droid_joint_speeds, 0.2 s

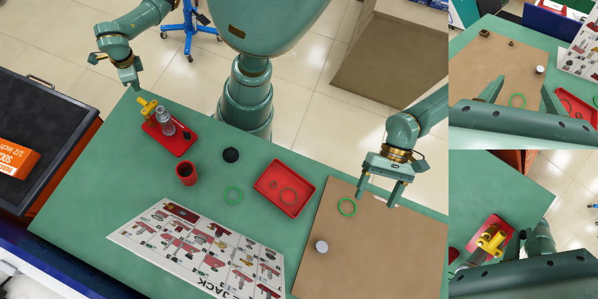R joints 17 10 -13 98 136 145 -5, 409 -223 130, 0 -1 -100, -60 -80 0, 14. L joints 20 95 -83 107 -30 -42 -24, 312 584 164, 74 27 -62, 35 -94 0, 76. Torso joints 548. Base. Camera 660 321 853, -30 -21 -93, -58 81 1

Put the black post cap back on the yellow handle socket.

[0.23, 0.09, -0.33, 0.11, -0.14, 0.49, 0.01, 1.00, 0.00, 0.00, 0.00, -0.01, -0.01, 0.01, 0.00, 0.31, 0.000, 0.000, 0.000, 0.00]
